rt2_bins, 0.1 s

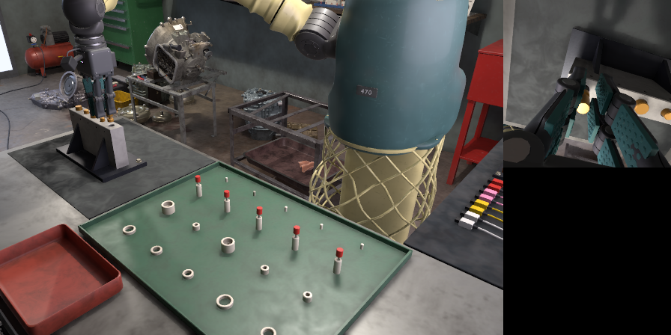R 728 -484 173, 0 0 -100, -16 -99 0, 14. Camera 1323 344 522, -74 -48 -48, -55 84 0

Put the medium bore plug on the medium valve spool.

0 128 128 125 128 128 128 237
